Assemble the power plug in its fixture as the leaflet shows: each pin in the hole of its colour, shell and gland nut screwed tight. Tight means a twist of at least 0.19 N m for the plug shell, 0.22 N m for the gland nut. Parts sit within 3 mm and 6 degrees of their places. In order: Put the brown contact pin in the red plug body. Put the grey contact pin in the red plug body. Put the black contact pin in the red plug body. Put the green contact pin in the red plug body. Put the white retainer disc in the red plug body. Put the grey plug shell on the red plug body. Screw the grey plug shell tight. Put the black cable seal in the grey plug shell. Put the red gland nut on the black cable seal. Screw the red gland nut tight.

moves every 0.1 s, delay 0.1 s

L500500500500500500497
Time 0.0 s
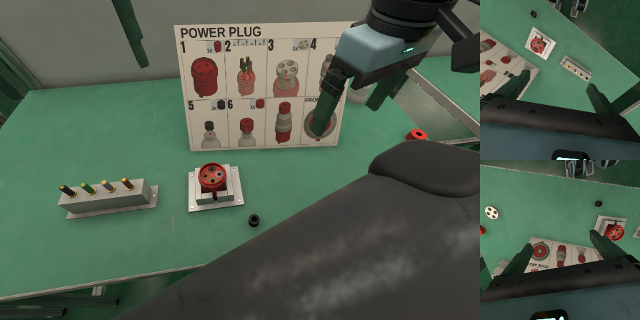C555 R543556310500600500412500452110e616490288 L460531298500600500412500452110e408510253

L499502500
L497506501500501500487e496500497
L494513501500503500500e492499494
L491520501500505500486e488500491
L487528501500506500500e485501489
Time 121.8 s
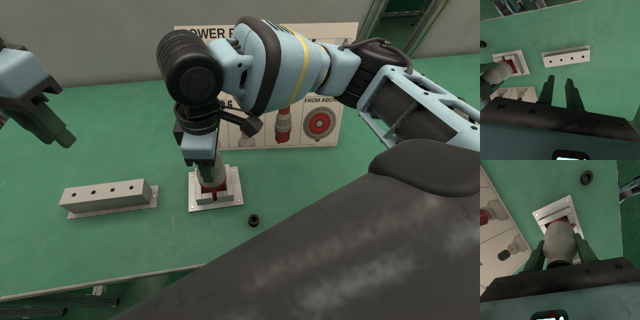C555 R485589308500600500487500401054e557551332 L432559300500600500403500523022e388521239

R499501500500531501500
R499501500500530501500
R499501501500530500500
R499501501500531500500
R499502501500531500500
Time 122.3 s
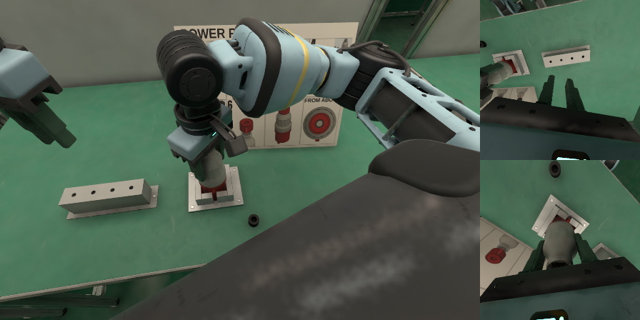C555 R485589309500600500431500427053e556552332 L432559300500600500403500523022e388521239

R500502500500530500500
R500501500500530501500
R500501500500530501500
R499501501500530500500
R499501501500531500500
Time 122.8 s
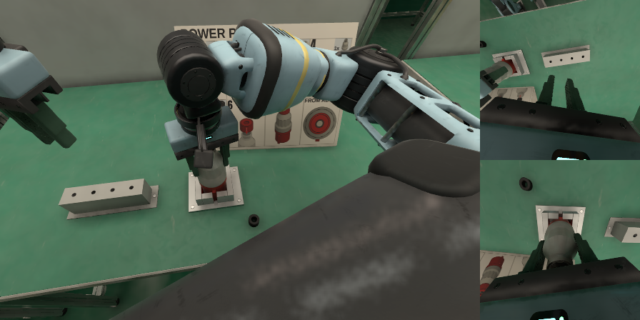C555 R485589309500600500405500470054e556554332 L432559300500600500403500523022e388521239

R500501501500531500500
R500502500500530500500
R500501500500530500500
R500501500500530500500
R500502500500530500500
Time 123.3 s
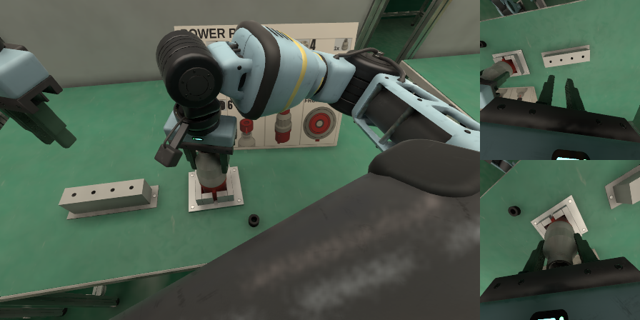C555 R485589309500600500405500532053e556555332 L432559300500600500403500523022e388521239

R500502500500528500500
R500501500500523500500
R500501500500516500500
R500501500500508500500
R500500500500495500500
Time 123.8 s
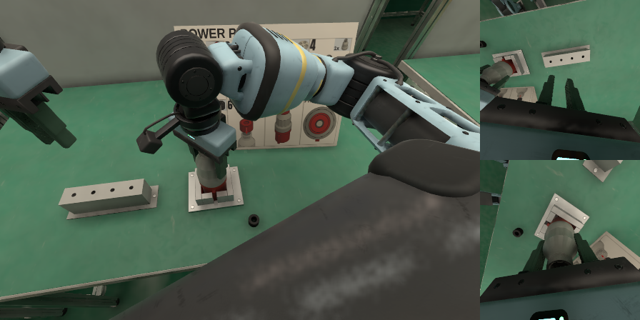C555 R485589309500600500422500563054e556556331 L432559300500600500403500523022e388521239

hold
hold
hold
hold
R500500500500500500497e501496501
Re503492502
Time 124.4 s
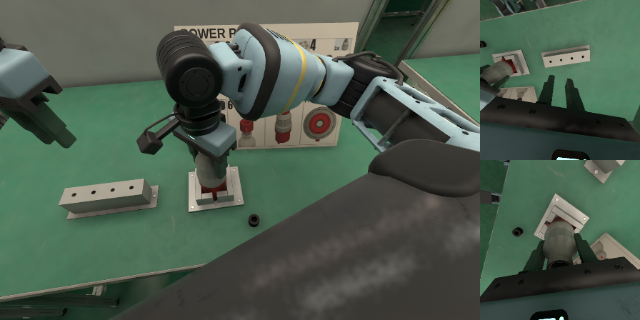C555 R485589309500600500419500558053e556556332 L432559300500600500403500523022e388521239

hold
R500500500500501500500e501492501
Re503490502
R500501500500501500500
R500500500500501500500e501492501
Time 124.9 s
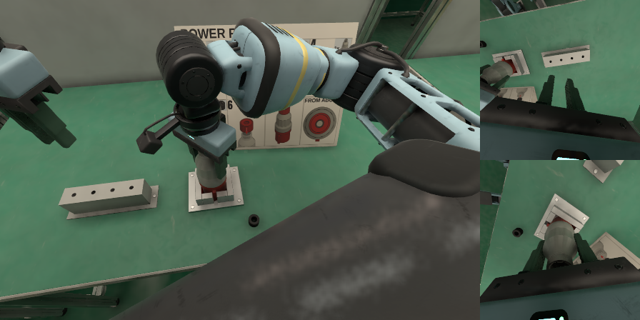C555 R485589309500600500419500559053e557551332 L432559300500600500403500523022e388521239

R500500500500502500500e502490501
hold
R500500500500501500500
hold
hold
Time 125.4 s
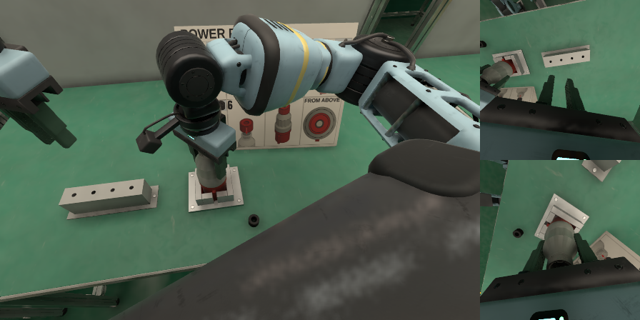C555 R485589309500600500421500561053e557549333 L432559300500600500403500523022e388521239

hold
R500500500500501500500
hold
R500500500500501500500
R500500500500501500500
R500500500500501500500
R500500500500501500500
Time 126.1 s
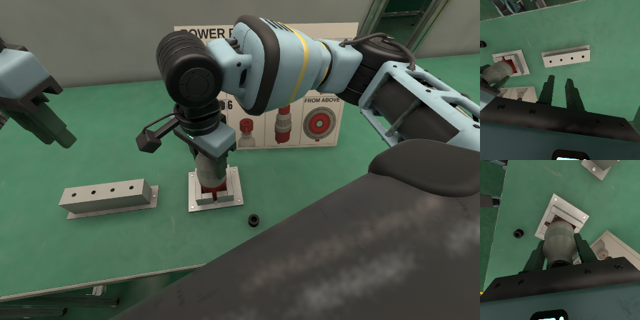C555 R485589309500600500422500562053e557549333 L432559300500600500403500523022e388521239

R500500500500502500500
hold
hold
R500500500500502500500
hold
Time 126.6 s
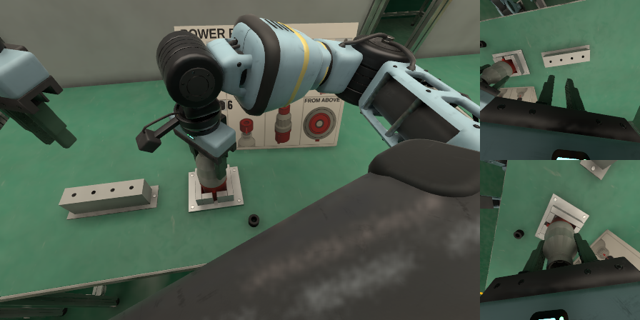C555 R485589309500600500423500564053e557549333 L432559300500600500403500523022e388521239

hold
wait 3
R500500500500502500500
hold
hold
R500500500500502500500
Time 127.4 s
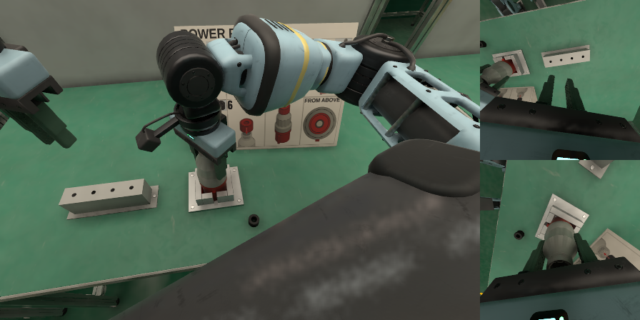C555 R485589309500600500424500565053e557549333 L432559300500600500403500523022e388521239

hold
hold
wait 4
R499500500500502500500
hold
hold
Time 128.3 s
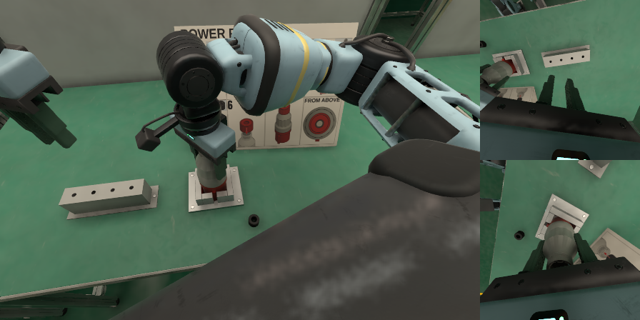C555 R485589309500600500425500566053e557549333 L432559300500600500403500523022e388521239

hold
R500500500
hold
R500500500500502500500
R500500500500503500500
hold
R500500500500502500500
hold
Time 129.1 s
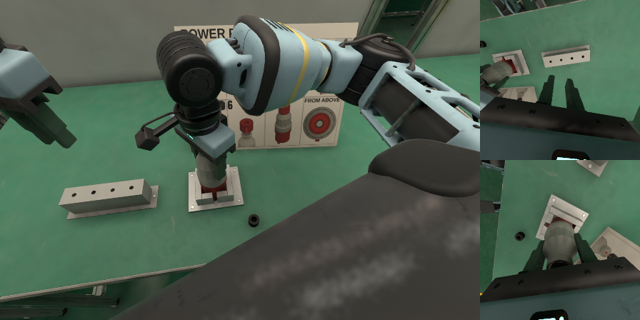C555 R485589309500600500427500568053e557549333 L432559300500600500403500523022e388521239

hold
R500500500500501500515
hold
hold
hold
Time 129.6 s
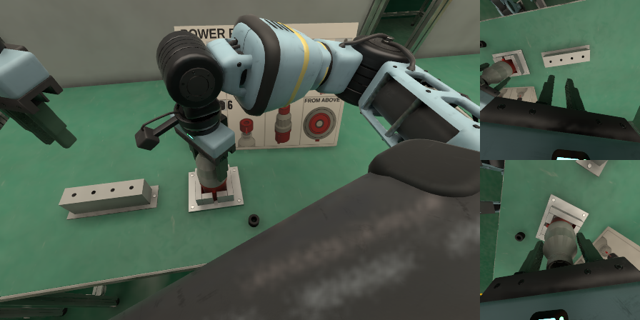C555 R485589309500600500427500569068e557549333 L432559300500600500403500523022e388521239

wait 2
R499499500
R499498500
R500495499e500493501
R500493500e501488501
R500491500e501486501
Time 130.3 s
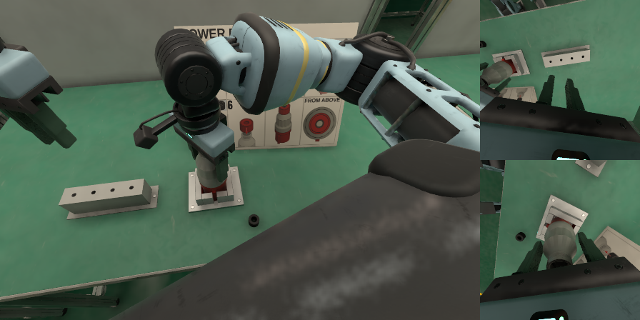C555 R485588309500600500427500569068e557546333 L432559300500600500403500523022e388521239

R500489500e501486501
R500487500e501488501
R500483500e499488500
R500481500e501483500
R500479500e501476499
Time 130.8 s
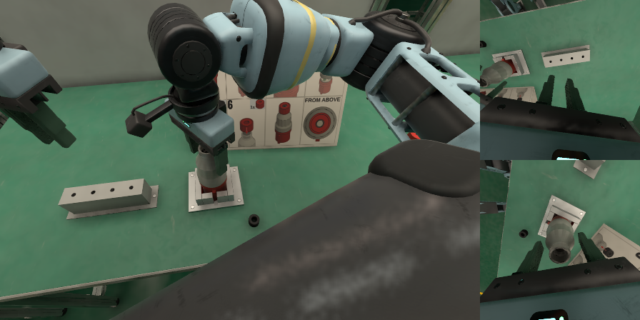C555 R485580309500600500427500569068e557539333 L432559300500600500403500523022e388521239

R501477500500498500500e502472498
R502475499500496500500e502472497
R506478496500492500500e506480498
R510482492500487500500
R515489488500485500500
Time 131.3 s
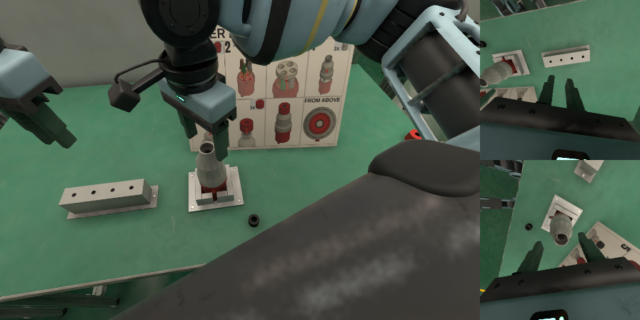C555 R487568308500600500421500562068e559527332 L432559300500600500403500523022e388521239

R518495485500485500497
R519500483500485500500
R519503482500484499497
R519504482499484499500
R518505483499485500497
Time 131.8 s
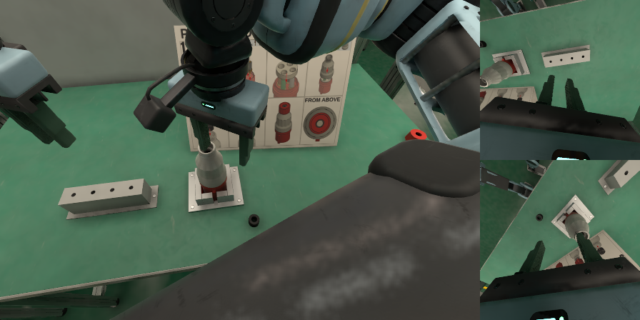C555 R497567299500600501407500536062e565528332 L432559300500600500403500523022e388521239

R518509485500485500500
R517513486500485500497
R514516488500485500500
R511519490500485500496
R508522492500484499500
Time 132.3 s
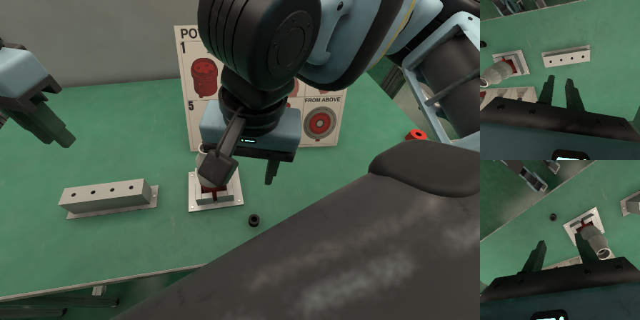C555 R506574291500600501400500506052e569533332 L432559300500600500403500523022e388521239

R506523494499485499497
R504524496499488500500
R504525497500490500497
R503526498e503513500
R502526498500498500500
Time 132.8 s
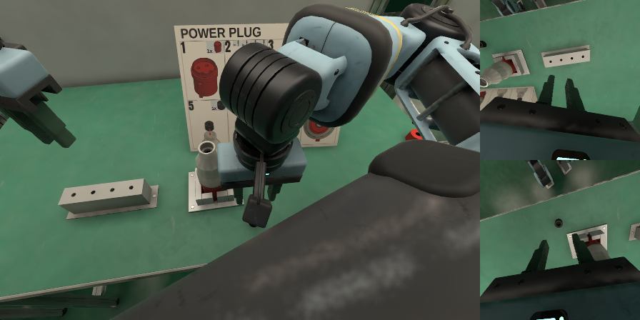C555 R508586289500600500401500485046e571541333 L432559300500600500403500523022e388521239

R501525498
R501524498
R501524499
R501523499
R500520500
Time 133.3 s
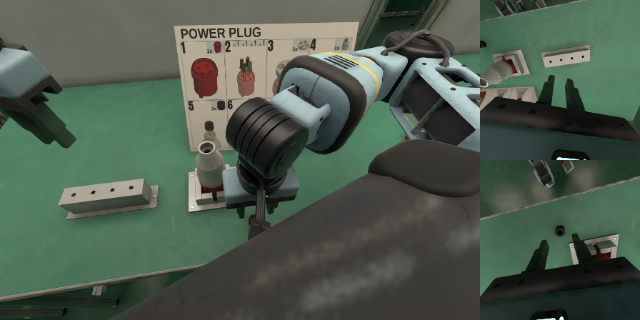C555 R509601288501600500401500485046e572550332 L432559300500600500403500523022e388521239

R500517501
R500515500
R499513500
R499510500
R500507500
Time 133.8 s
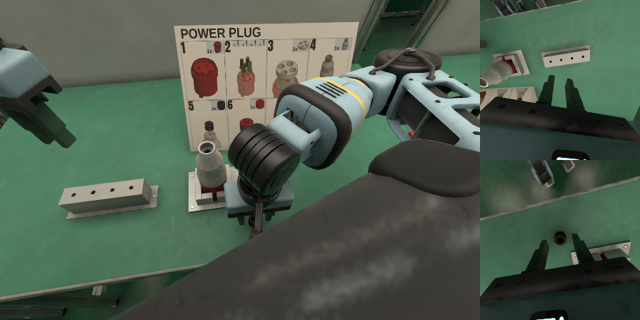C555 R509609288501600500401500485046e572555331 L432559300500600500403500523022e388521239

R501504500
R501503500
hold
hold
hold
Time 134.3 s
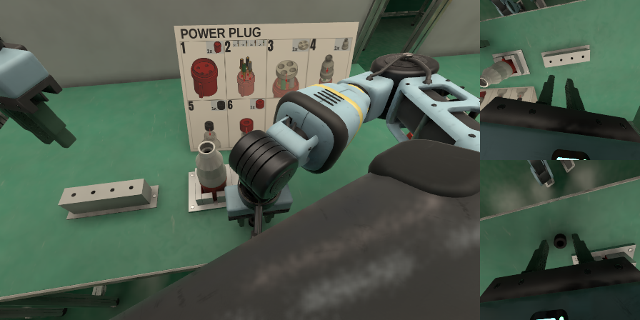C555 R509610288500600500401500485046e573556331 L432559300500600500403500523022e388521239

R500500500500500500496
hold
R500500500500500500496
hold
R500500500500500500496
hold
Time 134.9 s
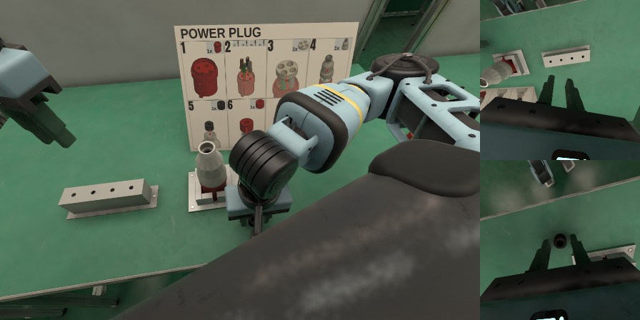C555 R509610288500600500401500485034e573556331 L432559300500600500403500523022e388521239

R500500500500500500496
hold
R500500500500500500496
hold
R500500500500500500496
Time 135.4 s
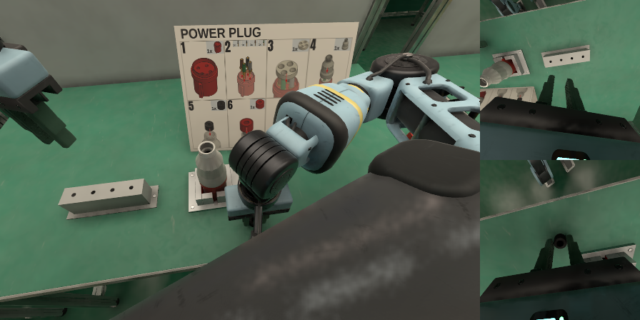C555 R509610288500600500401500485026e573556331 L432559300500600500403500523022e388521239

hold
R500500500500500500496
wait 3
R500497500
R500494500
R499490500
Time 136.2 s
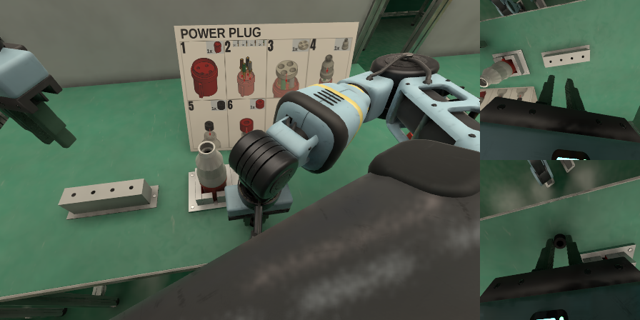C555 R509610288500600500401500485023e572555331 L432559300500600500403500523022e388521239

R499485500e497488502
R499480499
R500475499
R500470500
R500467501
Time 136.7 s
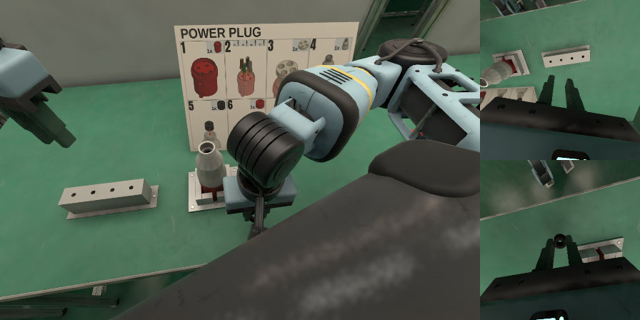C555 R509599288500600500401500485023e571547332 L432559300500600500403500523022e388521239

R499466501
R498466502
R497466504
R496466506
R494467507
